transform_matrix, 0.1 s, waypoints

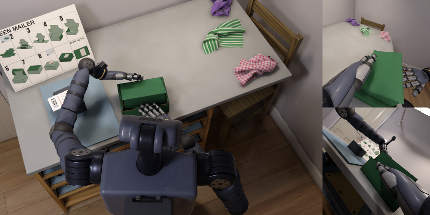R 423 8 821, 49 38 -78, 50 61 61, 27, tips 56 104 74, 26 141 100, 4 150 106, -17 140 103, -40 123 85. L 537 120 908, -60 -48 -64, -73 66 18, 28, tips 55 -104 74, 27 -143 96, 6 -151 105, -17 -145 98, -40 -123 85. Base. Camera -381 -42 2307, 52 1 -86, 2 -100 0
right matrix: -0.714 0.503 0.487 0.423 0.693 0.610 0.385 0.008 -0.103 0.612 -0.784 0.821; gripper: 0.027; thumb: 0.056 0.104 0.074; index: 0.026 0.141 0.100; middle: 0.004 0.150 0.106; ring: -0.017 0.140 0.103; little: -0.040 0.123 0.085
left matrix: -0.335 -0.726 -0.601 0.537 -0.572 0.663 -0.482 0.120 0.749 0.182 -0.637 0.908; gripper: 0.028; thumb: 0.055 -0.104 0.074; index: 0.027 -0.143 0.096; middle: 0.006 -0.151 0.105; ring: -0.017 -0.145 0.098; little: -0.040 -0.123 0.085
base: 0.000 0.000 0.000

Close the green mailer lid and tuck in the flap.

right matrix: -0.713 0.511 0.480 0.423 0.694 0.612 0.380 0.007 -0.099 0.604 -0.791 0.820; thumb: 0.057 0.104 0.074; index: 0.027 0.144 0.096; middle: 0.004 0.153 0.102; ring: -0.020 0.145 0.095
left matrix: -0.329 -0.712 -0.621 0.534 -0.574 0.673 -0.467 0.120 0.750 0.203 -0.630 0.905; gripper: 0.013; middle: 0.004 -0.142 0.112; ring: -0.018 -0.145 0.098; little: -0.039 -0.123 0.085
